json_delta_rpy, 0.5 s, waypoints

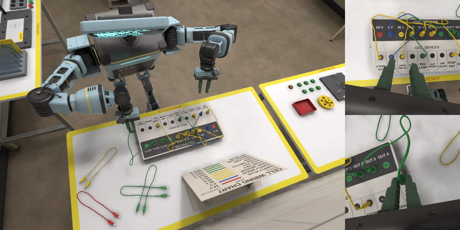R 493 -144 167, 43 -3 -90, -21 -98 -7, 12. L 474 266 282, 40 -15 -90, -35 -94 0, 28. Base. Camera 894 -157 1056, -40 24 -88, 41 91 7

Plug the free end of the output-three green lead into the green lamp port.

{"right": {"position": {"x": -19.8, "y": 25.4, "z": -20.5}, "rotation": {"roll": -4.6, "pitch": -9.2, "yaw": 30.2}, "grip": 0.00}, "left": {"position": {"x": 0.1, "y": -0.1, "z": 0.0}}, "base": {"forward": 0.0, "left": 0.1, "turn_left": 0.0}}
